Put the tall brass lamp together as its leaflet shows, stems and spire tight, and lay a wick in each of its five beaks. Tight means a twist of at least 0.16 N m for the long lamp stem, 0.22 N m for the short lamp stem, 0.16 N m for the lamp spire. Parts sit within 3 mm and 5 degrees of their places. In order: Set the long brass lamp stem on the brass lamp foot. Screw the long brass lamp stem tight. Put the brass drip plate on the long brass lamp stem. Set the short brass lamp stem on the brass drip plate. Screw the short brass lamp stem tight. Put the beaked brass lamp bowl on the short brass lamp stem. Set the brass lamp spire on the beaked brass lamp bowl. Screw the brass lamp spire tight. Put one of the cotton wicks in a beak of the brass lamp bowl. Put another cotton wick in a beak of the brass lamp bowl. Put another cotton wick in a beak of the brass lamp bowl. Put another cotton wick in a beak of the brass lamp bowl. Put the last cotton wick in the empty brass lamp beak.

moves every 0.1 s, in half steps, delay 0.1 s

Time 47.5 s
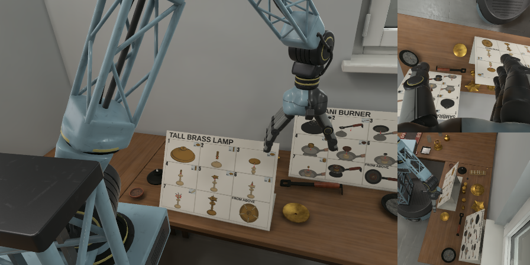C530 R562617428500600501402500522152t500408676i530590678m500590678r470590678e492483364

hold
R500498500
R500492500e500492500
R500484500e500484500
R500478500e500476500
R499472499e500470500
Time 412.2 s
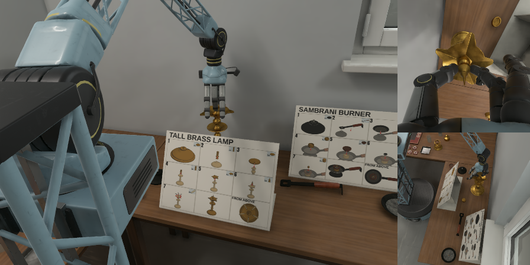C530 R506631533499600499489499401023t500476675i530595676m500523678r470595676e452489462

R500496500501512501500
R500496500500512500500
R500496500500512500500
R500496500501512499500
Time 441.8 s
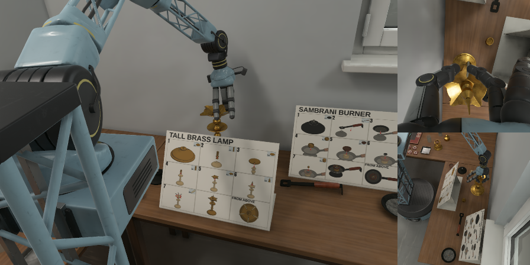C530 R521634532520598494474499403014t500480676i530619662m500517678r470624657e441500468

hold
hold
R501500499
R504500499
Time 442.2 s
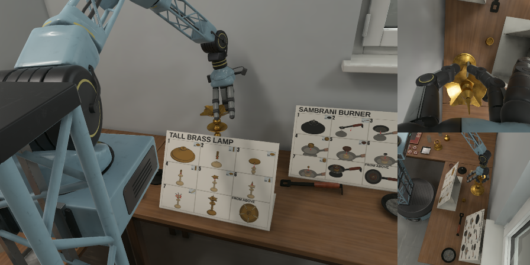C530 R521634532520598494474499403014t500480676i530619662m500517678r470624657e441500468

Rm500502501
R504500499
hold
R504500499
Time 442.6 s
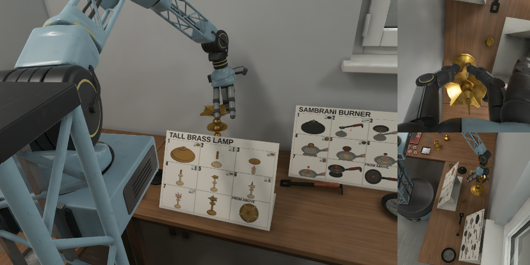C530 R522634532520598494474499403014t500480676i530619662m500517678r470624657e442500468

hold
R501500499
hold
Rm500503500
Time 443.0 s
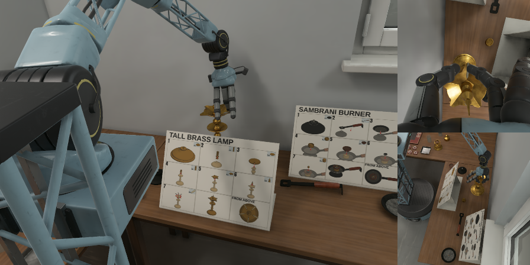C530 R522634532520598494474499403014t500480676i530619662m500517678r470624657e442500468

hold
hold
hold
R499494501m500502501
R499490501
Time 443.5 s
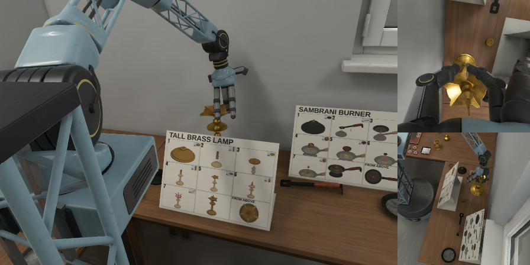C530 R522634532520598494474499403015t500480676i530619662m500518678r470624657e442500468

R499492501m500500501
Rm500499500
hold
hold
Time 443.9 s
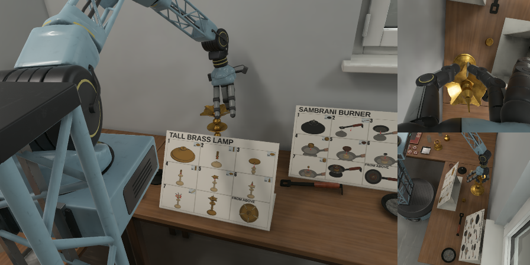C530 R522632532520598494474499403016t500480676i530619662m500519679r470624657e442499468

R499498501t500497500m500503499
R500498503499500501500t500493500m500506500
R500500508497500500500t500490500m500510500
R501504513496502501500t500489500m500511500
R500504517493502501500t500488500m500511500
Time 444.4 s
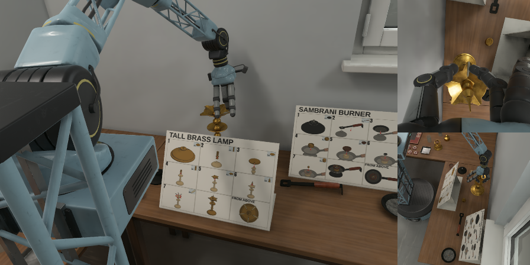C530 R522632533519598493474498403027t500474676i530619662m500524678r470624657e442500468

R503504517493502501500t500488500m500511500
R502504518494500503500t500490500m500509500
R502504518496500501500m500506500
R503506514496502501500
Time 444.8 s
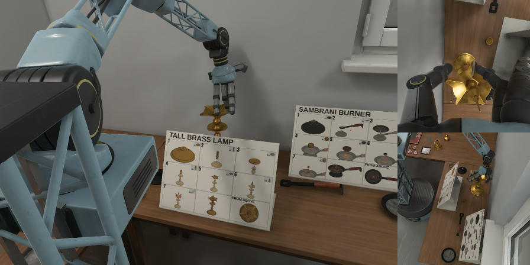C530 R522633537518598488473493404053t500461676i530619662m500537678r470624657e444506470

R501506510
R501504504497500500500
R501502501
hold
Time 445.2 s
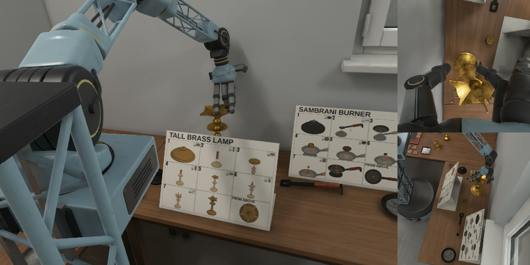C530 R522634539517597485472491404059t500458676i530619662m500540678r470624657e445510471

hold
hold
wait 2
R500502500
hold
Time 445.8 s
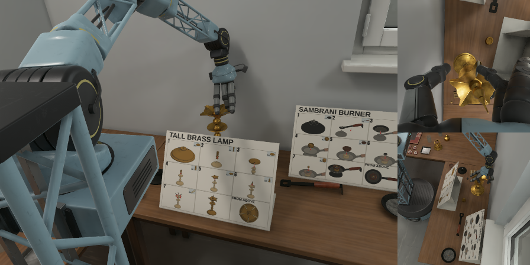C530 R522634539518597485472490404059t500458676i530619662m500540678r470624657e446510471

R501502499
hold
hold
hold
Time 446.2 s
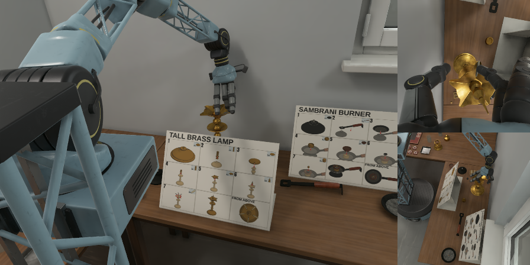C530 R522635539518597485472490404059t500458676i530619662m500540678r470624657e446511471

hold
hold
R503500500m500501500
hold
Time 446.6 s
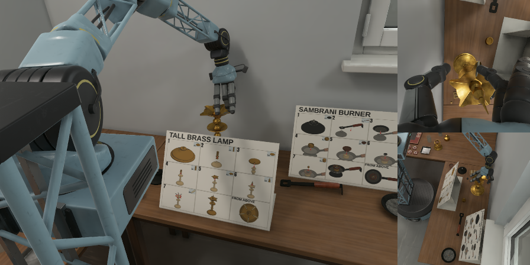C530 R523634539518597485472490404059t500458676i530619662m500540678r470624657e446511471

hold
R501500499
hold
hold
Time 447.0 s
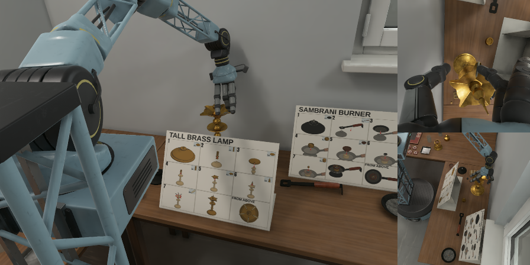C530 R523635539518597485472490404060t500458676i530619662m500541678r470624657e446511471

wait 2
R503500500
Rm500499500
R503500497
hold
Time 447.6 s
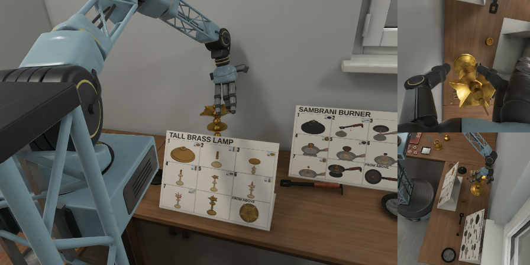C530 R523635539518597485472490404060t500458676i530619662m500541678r470624657e446511471

hold
R501500501
R503500500
hold
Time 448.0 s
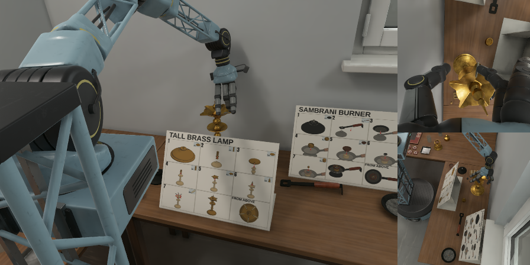C530 R523634539518597485472490404059t500458676i530619662m500541678r470624657e446511471

R503500500
hold
hold
hold
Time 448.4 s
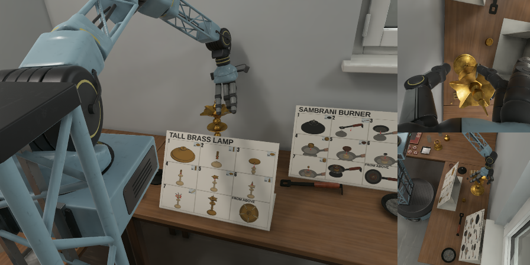C530 R524634539518597485472490404060t500458676i530619662m500541678r470624657e447511471

R500498500
hold
R499494501
R497492500
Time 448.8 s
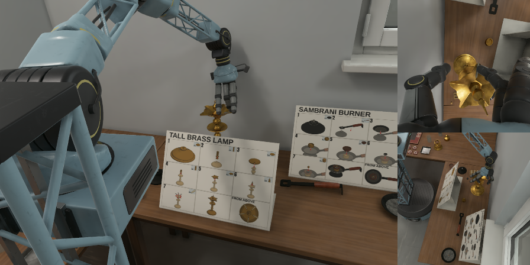C530 R524634539518597485472490404059t500458676i530619662m500540678r470624657e447511471

R497490500
R497490500
R499492501
R500494500
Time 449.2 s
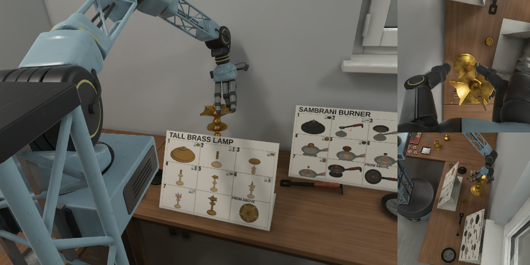C530 R523632539518597485472491404059t500458676i530619662m500540678r470624657e446509471

hold
hold
hold
R499494499501500501500t500504500m500496500
R500486497t500507500m500493500
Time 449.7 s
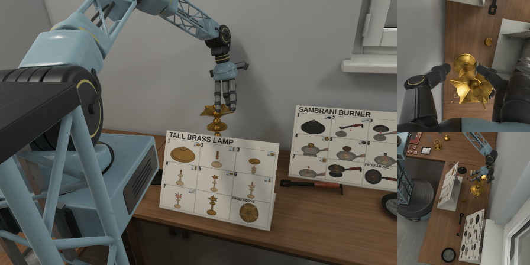C530 R523632539518597485472490404059t500458676i530619662m500540678r470624657e446509471

R501470496501500501500t500510500m500490500
R504458496503500503500t500511500m500489500
R504440496504500504500t500512500m500489500
R501432493503498506500t500512500m500489500
